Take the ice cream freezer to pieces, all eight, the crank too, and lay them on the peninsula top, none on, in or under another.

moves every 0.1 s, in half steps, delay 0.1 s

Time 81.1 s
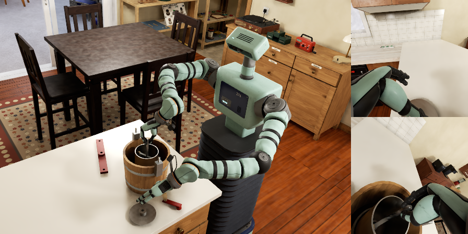C535 R487723519503600497400503504000t513531604i521546606m505539604e508677595 L491744466447576537560502580081t513510603i517411604m504417605e601714485

hold
Rt501507498i498492497m500501501
R502488504
R502482504
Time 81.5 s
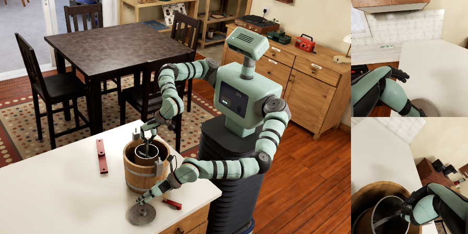C535 R487723519503600497400503504000t513531604i521546606m505539604e508677595 L491744466447576537560502580081t513510603i518411604m503411605e601714485

R500478503
R501478506
R501478506t501509497i497491496m500500499
R502480504t501510496i497490496m500499499
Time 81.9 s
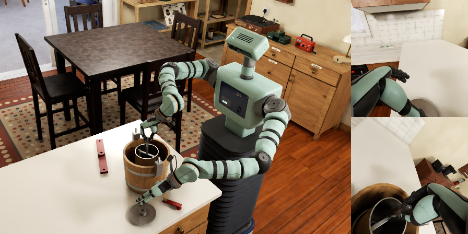C535 R487719519503600497400503504000t513531604i521546606m505539604e509675596 L491744466447576537560502580081t513510603i518411604m503411605e601714485

R502488504t501511496
Ri497490496
hold
hold
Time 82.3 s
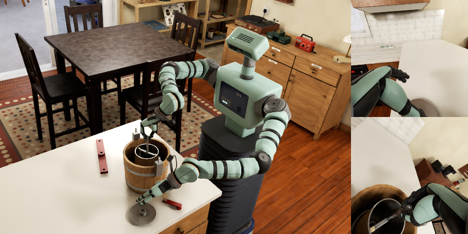C535 R487717519503600497400503504000t513531604i521546606m505539604e509674596 L491744466447576537560502580081t513510603i518411604m503411605e601714485

R500476503 L503492502t500497501i500507501m500504500
R500456503 L503486502t500492501i500513501m500509500
R501442506 L505480504t500489501i500515501m500512500
R501432506 L506478502t500487500i500512500m500512500
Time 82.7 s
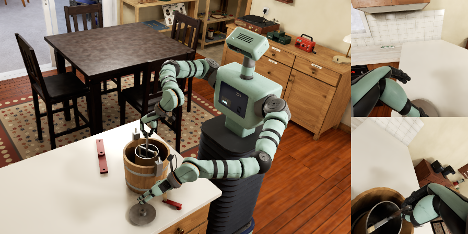C535 R487712519503600497400503504000t513531604i521546606m505539604e510672595 L491743466447576537560502580074t513505605i518421605m504417605e601714485

R501420506 L504476501t500489500i500512500m500512500
R501412506 L503474502t500489500i500511500m500512500
R499410504t502511496i497489495m500500501 L503470502t500488500i500505500m500511500
R499410504 L504468501t500496500i500504500m500505500
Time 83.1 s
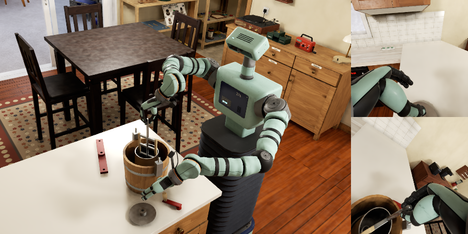C535 R487692519503600497400503504000t513531604i521546606m505539604e516663594 L492737465447576537560502580043t513489605i517436605m504433605e602711484

R496408512 L504466501t500496500m500504500
R488410526 L506464499t500501500i500501500m500501500
R476416544 L506464499t500496500i500503500m500502500
R463426560 L504462501t500498500i501500500
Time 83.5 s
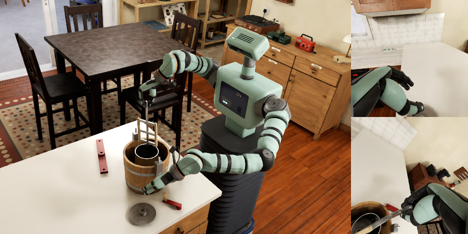C535 R483673524503600497400503504000t513531604i521545606m505539605e521655594 L493731464447576537560502580037t513487605i517438605m504437605e602708483

R452450574499502502500 L503462502t500497500i500502500
R445474584499504502500 L505462504t500499500i500499500
R441488589500506500500 L508462506498502499500
R442496587498506499500 L511464506497502498500
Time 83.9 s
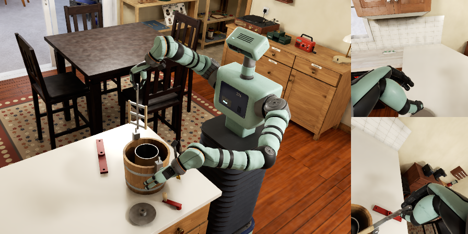C535 R473666538502600496400503506000t513531604i521545605m505539605e513652604 L494724464447576537560502580034t513484605i518438605m504437605e602705482

R445504584498506499500 L512466507497502498500
R449514579 L513466513497504498500
R459542562500504500500 L513466515498506496500
R473570545 L512468517496506495500
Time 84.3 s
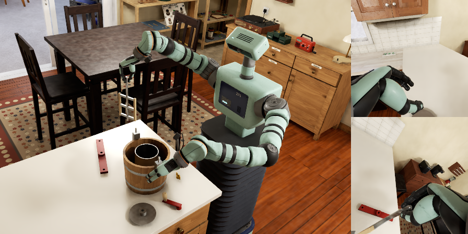C535 R460669555502600495400503509000t513531604i521545605m505539605e502653621 L496717465450578537562503579035t513484605i518438605m504437605e604701481

R483586525 L512472520496506495500
R493594509 L515474519496504495500
R502596501 L517476521496506495500
R506594502t503511497i497488495 L517476524495506494500
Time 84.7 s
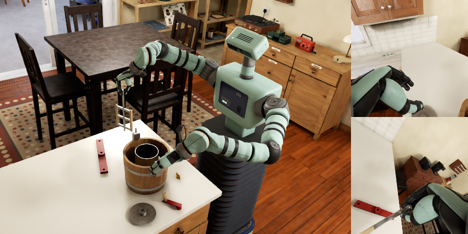C535 R457690560502600495401503510000t513531604i521545605m505539605e495662631 L499711469455581536565502576035t513484605i518437605m504437605e605698481

R506594502 L517478521494506495500
R505594504 L515482519495506496500
R503586502 L512484520498506496500
R503574502t502510496i496494498m499496497 L511484516498504496500
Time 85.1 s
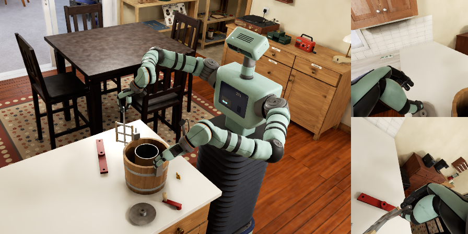C535 R457712560502600495401503510000t512532604i522544605m505540605e491672634 L502708474459584535568503573035t513484605i518437605m504437605e607695480

R503556502 L509486512498504496500
R503538502t502511496i496492498m499494497 L507490511
R503526502 L508492509498502499500
R503520502i498489496m500498499 L507492508498502499500
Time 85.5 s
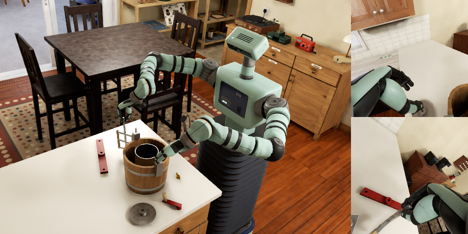C535 R457725560502600495401503510000t512533604i520546607m504537603e489680635 L504706476462586535570502571035t513484605i518437605m504437605e608693480

R503510502
L502496504
hold
R502498501
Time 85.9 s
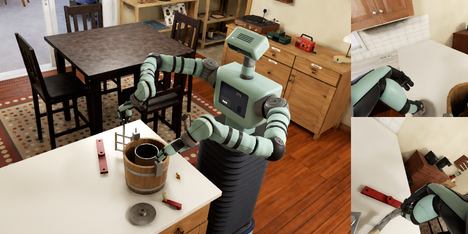C535 R458727560503600495401503510000t513534603i521543605m504538604e489681635 L504705477463586535571502571035t513484605i518437605m504437605e608693480

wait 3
L502498501
hold
hold
L502496501
hold
R503498510496502499500 L498498506
R504498524489502501500 L495502514
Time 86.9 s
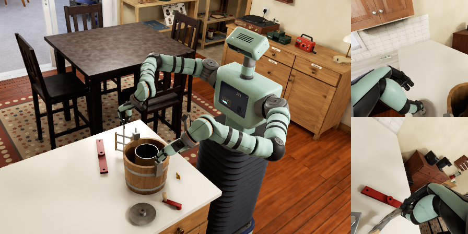C535 R458727560503600495401503510000t513534603i521542605m504538603e489681635 L504706476463586535571502571035t513484605i518437605m504437605e607693480

R503500538483500502500 L487504523
R503504545482500501500 L481504531
R504506551479500501500 L476506537
R504510554475500503500 L470510542
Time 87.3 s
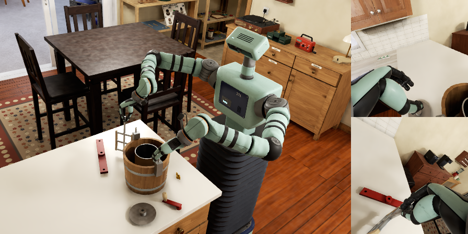C535 R458728569501598479401503510000t513534603i521542605m504538604e488682650 L499708482463586535571502571035t513484605i518437605m504437605e603693481

R506518558473500502500 L467512545
R508524562472500501500 L470514542
R508528565469500501500 L470514542e466498517
R508534565466500501500 L468512544
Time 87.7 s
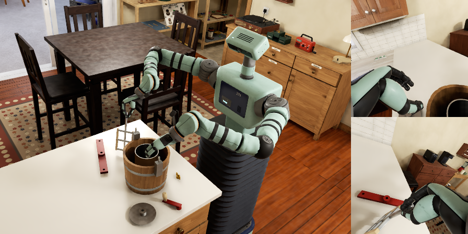C535 R459731580499592461401503510000t513535603i521541605m504538603e490684666 L493711491463586535571502571035t513484605i518437605m504437605e598694484

R507538563465500503500 L470512542
R505542562465500503500 L471516541
R507542559465500503500 L472520542
R509546557466500504500 L476528540
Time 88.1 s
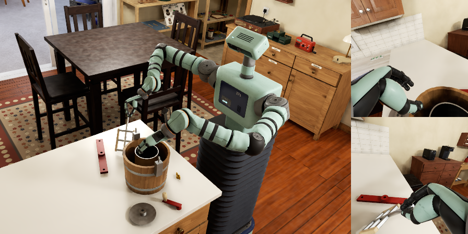C535 R460740593497578438400503509000t514535603i521541605m504538604e499687686 L485715501463586535571502571035t513484605i518437605m504437605e591695488

R509544547469500504500t500506498i498497499 L480530532
R509536535475500503500t500508497i498496498m500496498 L487524523
R509530525480498502500t500504499i498497499m501497499e517534524 L492520514
R510532520480498502500t500505498e527568534 L494522511e491508508
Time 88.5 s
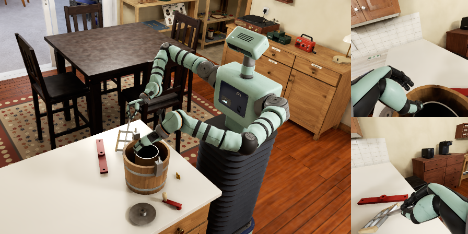C535 R462750603496562421400503508000t514536603i520541605m504539604e507691698 L480722508463586535571502571035t513484605i518437605m504437605e585698492

R509542525475500503500t500507498i498496499m500496498e542608543 L493524512e489514511
R505554532469502504500t500508497i498495498m499495497e562632544 L494522511
R502556530469502504500e574638532 L498520509
R503554525474502505500t500508497i498494497m500494497e582638515 L501512506
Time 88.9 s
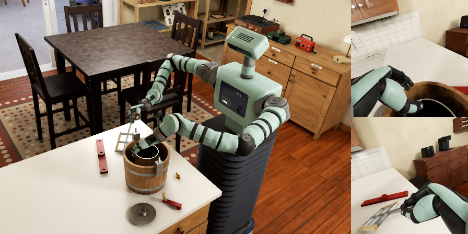C535 R463760608496546411400503507000t514536603i520541605m504539604e515709705 L479727510463586535571502571035t513484605i518437605m504437605e584701494

R504550518476502504500e584632497 L502504501
R503544512478502503500i498495498e579618480 L504500498
R504538508480502502500e569598470
R504532505486502502500e556576467
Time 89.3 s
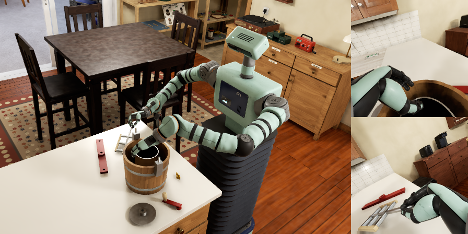C535 R463770611494529404400503507000t514536603i521541605m505539605e533737706 L478728510463586535571502571035t513484605i518437605m504437605e583702494

R503516502493500502500e530542478
Re509512492
R501498498500502500500t500506498i498496499
Rt500504498i498497499m499495497
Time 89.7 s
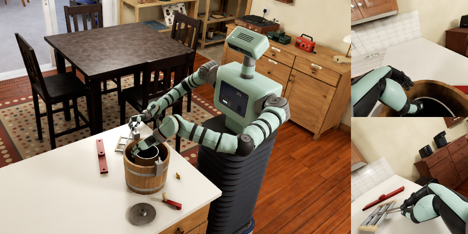C535 R462774612494524403400502507000t514536603i521540605m505540605e541747701 L478728510463586535571502571035t513484605i518437605m504437605e583702494

Rt500505498m499494497
Rt500506498
R504496498 L504496498
R505496496 L505496496
